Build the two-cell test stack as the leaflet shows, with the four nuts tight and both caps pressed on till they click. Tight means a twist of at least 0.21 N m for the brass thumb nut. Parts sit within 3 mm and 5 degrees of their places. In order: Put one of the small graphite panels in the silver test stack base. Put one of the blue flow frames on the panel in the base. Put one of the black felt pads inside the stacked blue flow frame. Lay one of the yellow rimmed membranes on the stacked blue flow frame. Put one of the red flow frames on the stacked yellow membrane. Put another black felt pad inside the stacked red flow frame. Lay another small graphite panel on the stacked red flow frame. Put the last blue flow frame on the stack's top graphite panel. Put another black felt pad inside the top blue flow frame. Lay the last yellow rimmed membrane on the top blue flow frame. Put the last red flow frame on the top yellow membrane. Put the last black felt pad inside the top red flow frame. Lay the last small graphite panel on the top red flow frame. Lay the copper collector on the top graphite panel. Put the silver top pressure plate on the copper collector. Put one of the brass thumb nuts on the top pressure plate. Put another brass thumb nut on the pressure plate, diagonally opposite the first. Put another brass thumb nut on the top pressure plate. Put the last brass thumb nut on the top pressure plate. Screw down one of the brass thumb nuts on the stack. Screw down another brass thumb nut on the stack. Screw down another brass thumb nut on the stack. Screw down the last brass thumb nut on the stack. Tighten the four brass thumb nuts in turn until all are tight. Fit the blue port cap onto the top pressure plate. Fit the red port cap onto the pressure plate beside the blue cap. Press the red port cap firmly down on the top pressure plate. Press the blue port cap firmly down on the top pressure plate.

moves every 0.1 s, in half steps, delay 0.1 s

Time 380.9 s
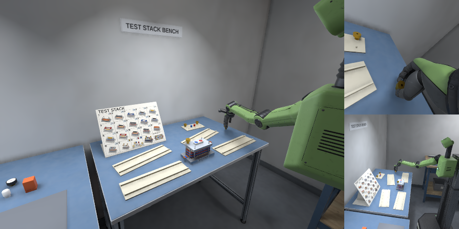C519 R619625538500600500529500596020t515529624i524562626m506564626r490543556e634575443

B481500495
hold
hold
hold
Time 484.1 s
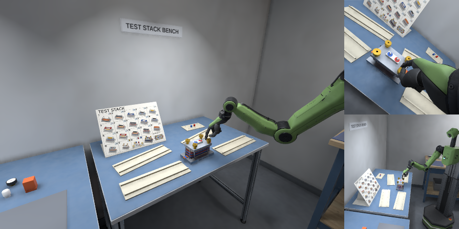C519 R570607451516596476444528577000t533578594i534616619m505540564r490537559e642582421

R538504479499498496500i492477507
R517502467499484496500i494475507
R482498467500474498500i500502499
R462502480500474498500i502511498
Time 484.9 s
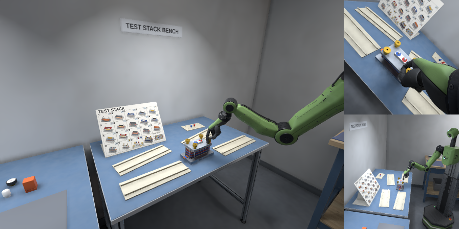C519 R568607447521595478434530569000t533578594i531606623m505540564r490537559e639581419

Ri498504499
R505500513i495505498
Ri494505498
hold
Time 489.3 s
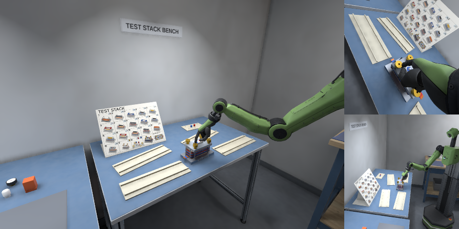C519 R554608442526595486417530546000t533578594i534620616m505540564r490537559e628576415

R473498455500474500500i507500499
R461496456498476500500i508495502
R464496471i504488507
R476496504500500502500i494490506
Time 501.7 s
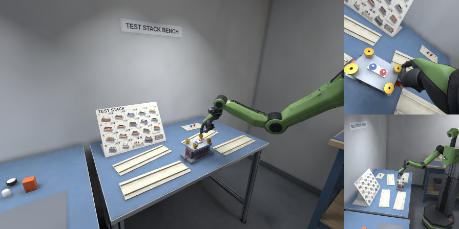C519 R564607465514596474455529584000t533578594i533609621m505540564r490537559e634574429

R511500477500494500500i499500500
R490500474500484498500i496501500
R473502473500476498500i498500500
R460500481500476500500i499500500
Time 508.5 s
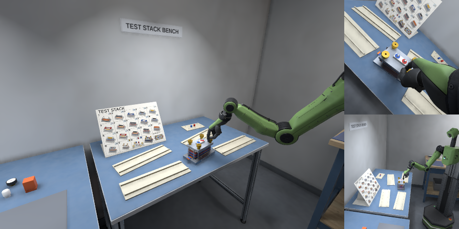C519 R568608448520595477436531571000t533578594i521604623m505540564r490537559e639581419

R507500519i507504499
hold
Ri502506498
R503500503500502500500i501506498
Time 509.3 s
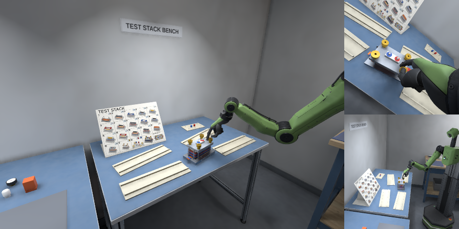C519 R572607450516595474448530580000t533578594i543617617m505540564r490537559e643582422

R527476520500516498500i485494504
R525466519501512498500i483494505
R503470497500496500500i491492504
R470480468500470500500i497496502
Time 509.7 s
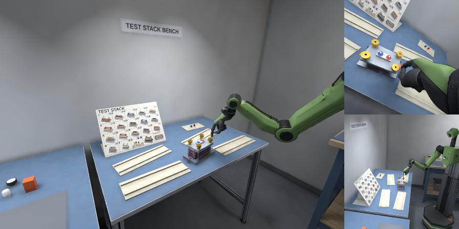C519 R576602453515595474452530582000t533578594i528612621m505540564r490537559e642581424

R452490452500452500500i501498501
R447494449500448500500
R449496450500450500500
R447500451500452502500
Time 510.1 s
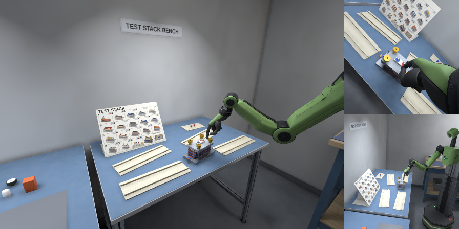C519 R565600443524595481426531560000t533578594i528610622m505540564r490537559e634579417

R445504449500454502500
R441508448500456500500
R453514460500468500500
R479522482
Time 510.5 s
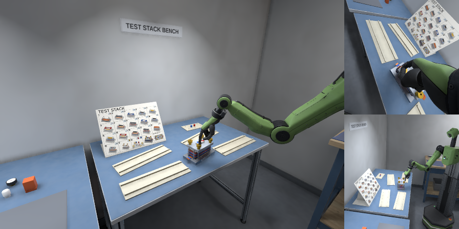C519 R554602433529595489411531534000t533578594i529610622m505540564r490537559e626576410

R498526499
R502524501
R499518506500504500500
R494508518500510500500
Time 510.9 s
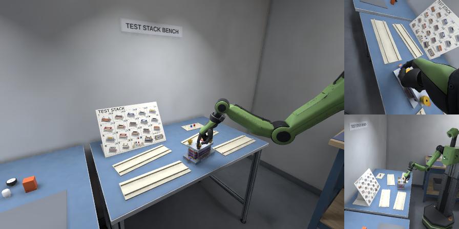C519 R554607433529595489411531534000t533578594i529610622m505540564r490537559e627577410

R497502530500516500500
R509500537500522500500
R522500534500524500500i498502499
R535500527500520500500i496499500
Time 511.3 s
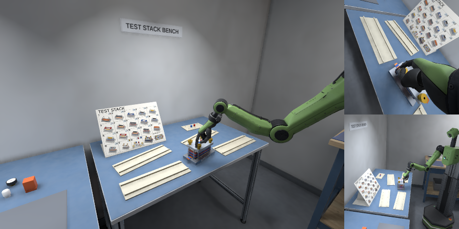C519 R554607438527595485416531545000t533578594i536617618m505540564r490537559e628576413

R540498513
R535498492500500500500i493493504
R520498473500488500500i493488506
R501500459500478498500i494484508
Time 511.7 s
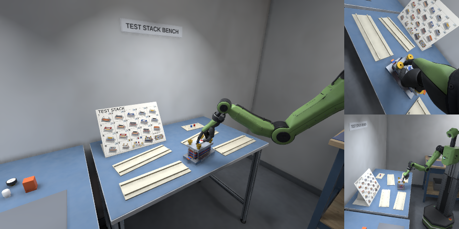C519 R558607439526596485417530546000t533578594i527628612m505540564r490537559e632579413

R486500458500474498500i498479510
R477500462500478498500i504477512
R475500471i510474512
R477500483498496500500i513475511
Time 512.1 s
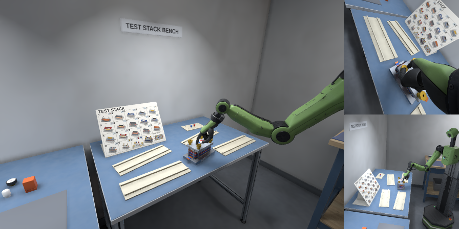C519 R554607437527595488412530538000t533578594i514622615m505540564r490537559e628576412

R491500498500506498500i513475510
R512500516500516498500i507477508
R530502524500520498500i504479506
R542502521500518498500i500479506
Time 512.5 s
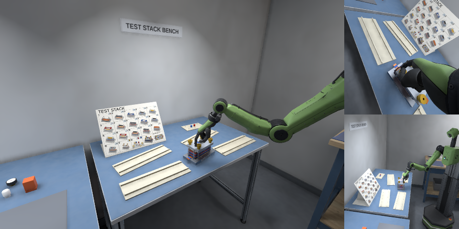C519 R553607439525596485416529546000t533578594i536613619m505540564r490537559e628576413

R545502510i496477506
R543502492501498498500i491477507
R528502473499486496500i490475508
R507502461499478496500i490475507
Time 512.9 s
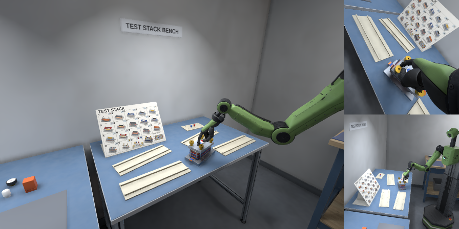C519 R558607438525596486416529546000t533578594i536613620m505540564r490537559e632579413

R489502463499476496500i492475507
R477504471499480496500i495476505
R475504483
R485500506500502498500
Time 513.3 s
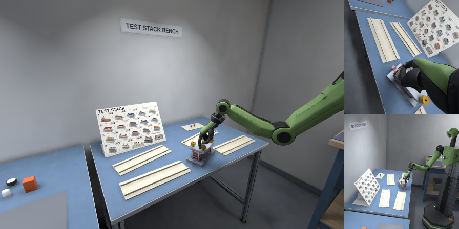C519 R554607434528595489411530535000t533578594i527593625m505540564r490537559e628577410

R497498523500514500500i498496501
R511500537500522500500i498501500
R524500540500524500500i498504500
R536500531500520500500i497500500
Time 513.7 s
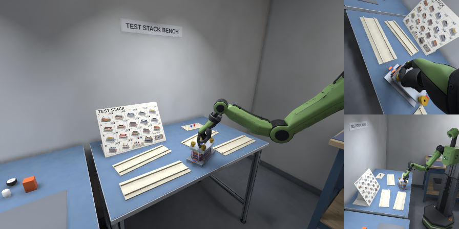C519 R554607439526595485417531546000t533578594i527594625m505540564r490537559e628576414

R534498506i499504499
R523498482500496500500i501513497
R505500470500484500500i502514496
R490502465500478498500i502506499
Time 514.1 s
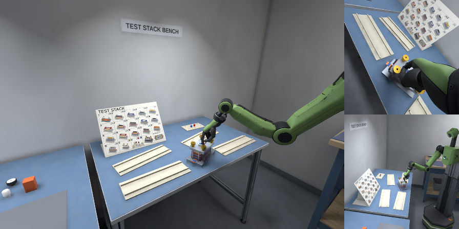C519 R560607438526595486416530546000t533578594i524604623m505540564r490537559e632579413

R475500465500476498500i503505498
R464500469500478500500i506503499
R467500481500490500500i507501500
R480498511500506500500i505500500
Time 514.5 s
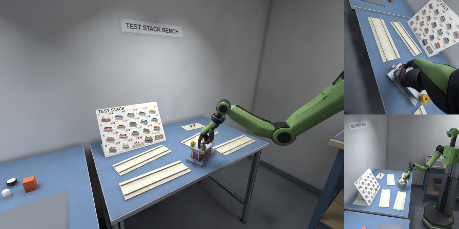C519 R554607434528595489412530535000t533578594i528611621m505540564r490537559e628577410

R500500533500518500500i502499500
R520502541500524500500i500498500
R524496533500524500500
R513488520500516500500
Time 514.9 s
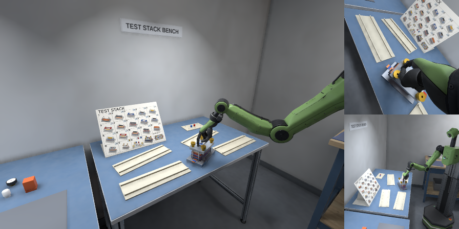C519 R556607441526595484418531549000t533578594i529610621m505540564r490537559e629577415

R500480510500508500500
R497472507
R485472506500496500500
R458478504500490500500
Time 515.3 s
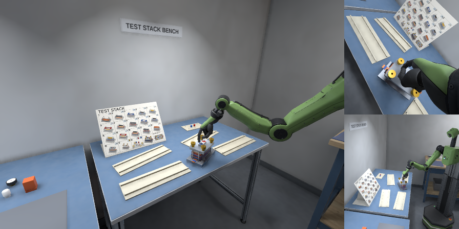C519 R555602443526595484419530551000t533578594i529610621m505540564r490537559e627574416

R439490502500486500500
R431502502500484500500
R447508500500488500500
R476504502
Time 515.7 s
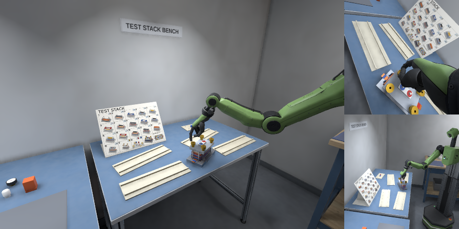C519 R542601443528595486415531542000t533578594i529610621m505540564r490537559e617565417

R496502501
hold
hold
R499510504500502502500
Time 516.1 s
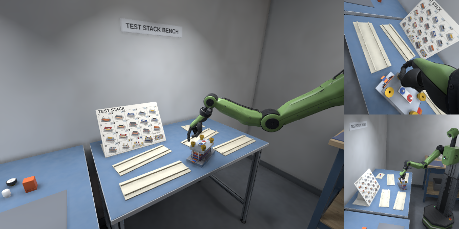C519 R542602443527595486415531542000t533578594i529610621m505540564r490537559e617564417

R498520511503504503500
R502524510
R502520508500502500500
R497512515500506500500
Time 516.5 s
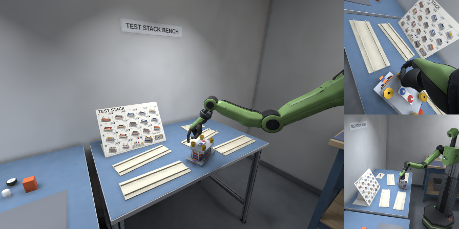C519 R542606445526596486415529544000t533578594i529610621m505540564r490537559e618565417

R496504526500510500500
R508500533500516500500
R520500534500520500500
R530500524500518500500
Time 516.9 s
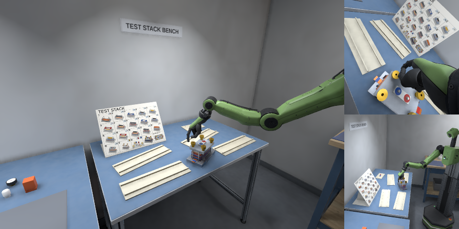C519 R543607451524596483421529553000t533578594i529610621m505540564r490537559e619564421

R533498509500512500500
R524500488500502500500
R512500474500492500500
R494502466500484500500
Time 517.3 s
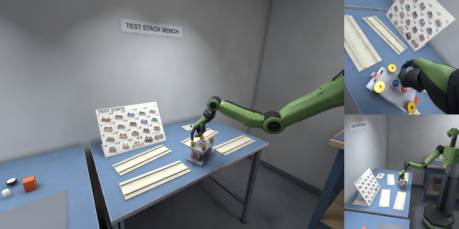C519 R548606450524596483422529555000t533578594i529610621m505540564r490537559e623569420

R480502466500480500500
R470500476500482500500
R467500489500486500500i501499501
R472498504500496500500i502498501
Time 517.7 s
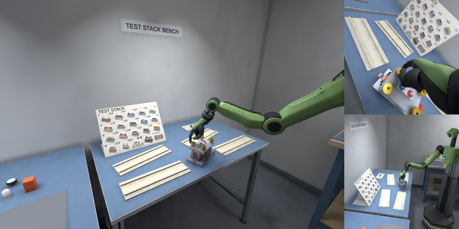C519 R543607446526596486416529545000t533578594i528610621m505540564r490537559e619567418

R487498522500508500500i501499501
R506498534500516500500
R520500534500520500500i500501500
R532500523500518500500
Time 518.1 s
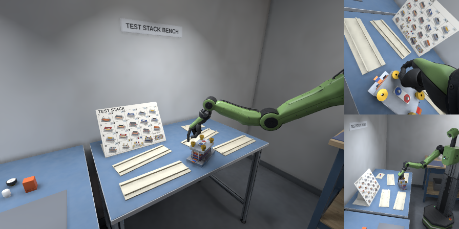C519 R543607451524596484421529553000t533578594i529610622m505540564r490537559e619564421

R533500509500512500500
R524500488500502500500
R512500474500492500500
R494500466500484500500
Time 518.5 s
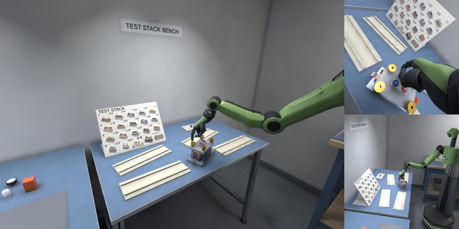C519 R548607450524596483422529555000t533578594i529610622m505540564r490537559e623569420

R480500466500480500500
R468500477500482500500
R467502489500488498500
R474500504500498500500
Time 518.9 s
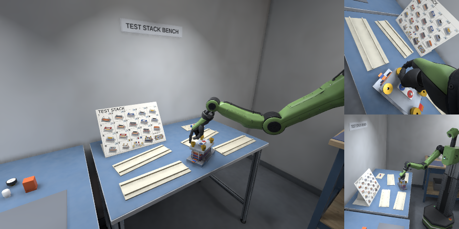C519 R543607446526596486416529545000t533578594i529611621m505540564r490537559e619566418

R489498523500508500500i500499500
R506498534500516500500
R520498534500520500500
R530502524500518500500
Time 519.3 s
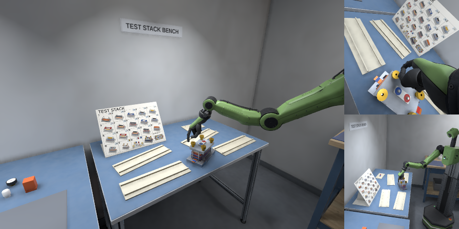C519 R543607451525595483421530553000t533578594i529610621m505540564r490537559e619564421

R533500509500512502500
R524500488500502500500
R512500474500492500500
R494500466500484500500
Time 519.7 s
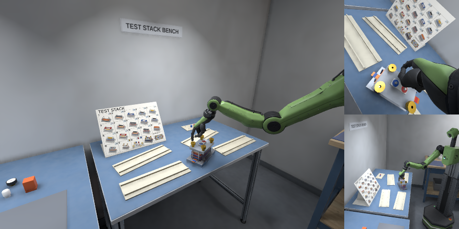C519 R548607450523596483422529556000t533578594i529610621m505540564r490537559e623569420

R480500466500478500500
R468498477500480500500
R467500489500488498500
R474500504500498500500i502498501
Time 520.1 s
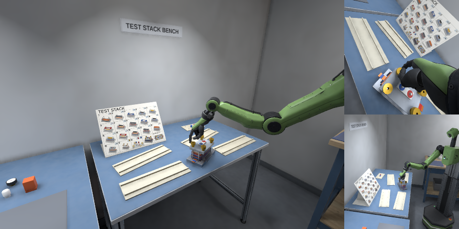C519 R543607446526596486416529545000t533578594i528610621m505540564r490537559e619566418

R489500521500508500500
R506500534500516500500
R521498536500520500500
R530500524500518500500
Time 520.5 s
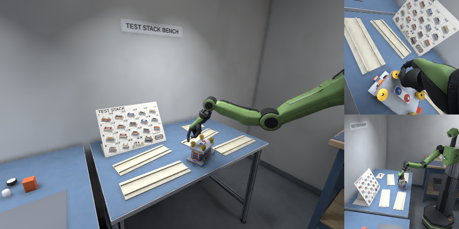C519 R543607451525596483421530553000t533578594i529610622m505540564r490537559e619564421

R532500507500512500500
R524500488500502500500
R512500474500492500500
R494500466500484500500
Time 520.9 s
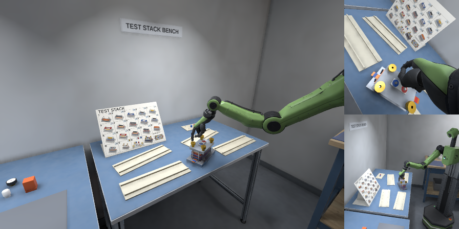C519 R548607450524596483422529555000t533578594i529610622m505540564r490537559e623569420

R480500466500480500500
R470500476500482500500
R467500489500488500500
R477500507500498500500
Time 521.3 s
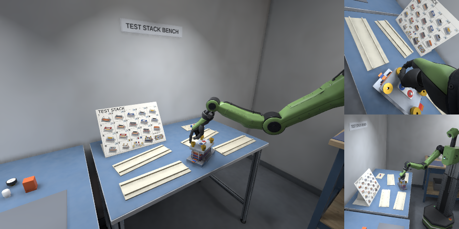C519 R543607446526596486416529546000t533578594i528610621m505540564r490537559e619567418

R491500525500510500500
R499500523
R500498510
hold
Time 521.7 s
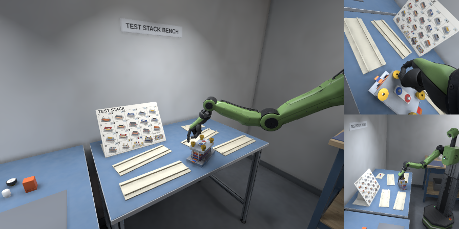C519 R542607449525596485418529549000t533578594i529610622m505540564r490537559e618564420

hold
R500500500
hold
R516502496500504500500
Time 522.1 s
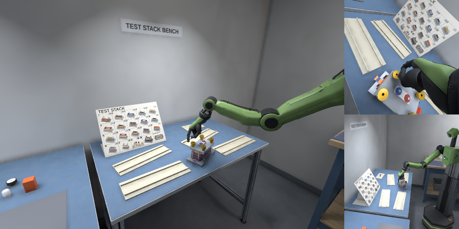C519 R542607449525596485418529549000t533578594i529610622m505540564r490537559e618564420

R542504488500506500500
R547502489500508500500
R525492502500508500500
R504480509500506500500
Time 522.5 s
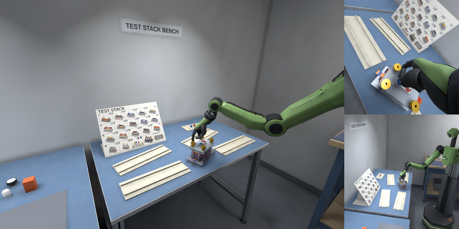C519 R549606448524596484421529554000t533578594i529610622m505540564r490537559e624571419

R497472505
R506472509500508498500
R526476523500520498500
R538488532500528500500
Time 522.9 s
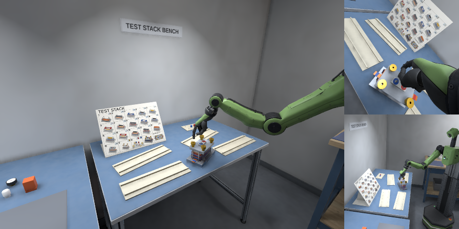C519 R551601451523596482425529560000t533578594i529610622m505540564r490537559e624570421

R541504535500530500500
R530518530500524500500
R514526515
R505526503
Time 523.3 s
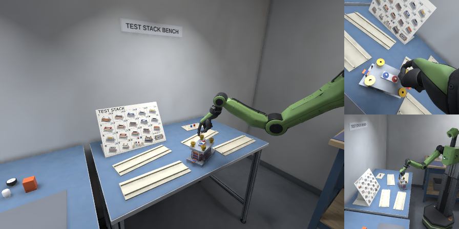C519 R557604457519596478436529571000t533578594i529610622m505540564r490537559e629573424

R504524501500502498500
R502516510500504500500
R503508522500510500500
R511502528500516500500
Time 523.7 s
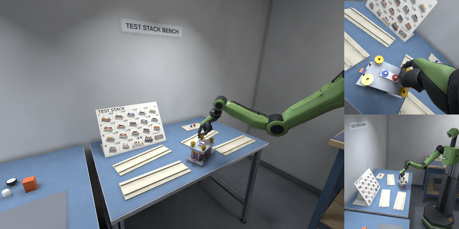C519 R558607459519596477439529574000t533578594i530609622m505540564r490537559e630573425

R525500527500522500500
R538500520500524500500
R545500508500520500500i496498501
R539500493i495494503
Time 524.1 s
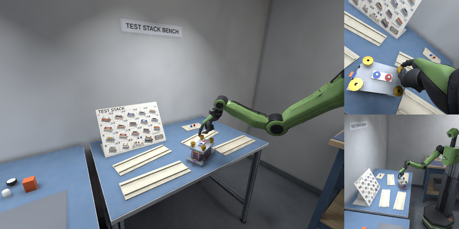C519 R563607462514596475450529582000t533578594i532616619m505540564r490537559e634575427

R521498475500496498500i495493503
R495498468500484500500i497496501
R473502473500476500500i499499500
R461502483500476500500i502500500
